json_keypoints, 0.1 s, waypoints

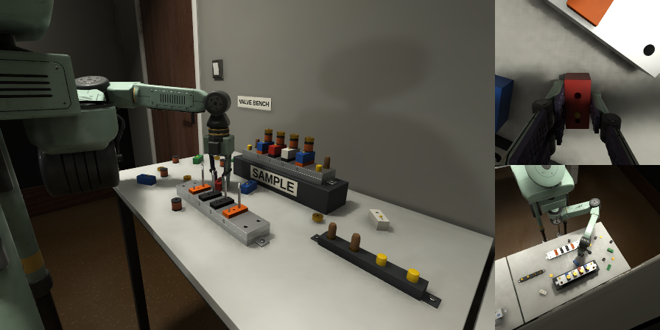R 594 91 876, 0 0 -100, -54 84 0, 25. Base. Camera 170 -522 1175, 63 71 -32, 75 -66 1
{"arm": {"points": [593.3, 91.7, 995.6, 605.7, 72.2, 875.7, 581.4, 110.1, 875.5]}, "base": [0.0, 0.0, 0.000]}

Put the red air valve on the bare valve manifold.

{"arm": {"points": [586.8, 84.3, 1045.6, 593.5, 68.4, 925.7, 580.4, 98.8, 925.5]}, "base": [-0.6, -0.3, 0.000]}
